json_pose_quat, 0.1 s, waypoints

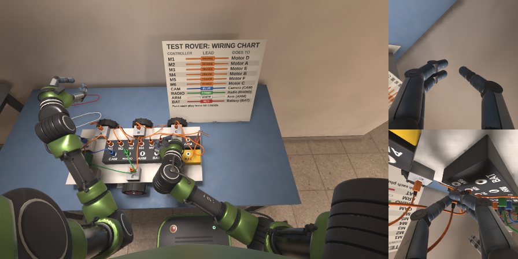R 447 120 951, 64 42 -65, -67 72 -20, 0, tips 0 -10 145, 12 1 143, -12 13 147. L 608 429 1121, 90 -7 -43, 33 75 58, 21, tips 0 20 145, 12 -18 147, -12 -19 146. Base. Head -1 60. Camera 99 0 1647, 50 -1 -87, -3 -100 0
{"right": {"position": [0.447, 0.120, 0.951], "rotation": [0.415, -0.369, 0.829, 0.066], "gripper": 0.000, "thumb": [0.000, -0.010, 0.145], "index": [0.012, 0.001, 0.143], "middle": [-0.012, 0.013, 0.147]}, "left": {"position": [0.608, 0.429, 1.121], "rotation": [0.511, 0.317, 0.783, 0.161], "gripper": 0.021, "thumb": [0.000, 0.020, 0.145], "index": [0.012, -0.018, 0.147], "middle": [-0.012, -0.019, 0.146]}, "base": [0.000, 0.000, 0.000], "head": [-0.026, 1.047]}

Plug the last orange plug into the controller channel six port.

{"right": {"position": [0.446, 0.120, 0.951], "rotation": [0.424, -0.364, 0.826, 0.073], "thumb": [0.000, -0.002, 0.142], "index": [0.012, 0.000, 0.142], "middle": [-0.012, -0.003, 0.139]}, "left": {"rotation": [0.508, 0.318, 0.785, 0.160], "gripper": 0.022}, "head": [-0.029, 1.047]}
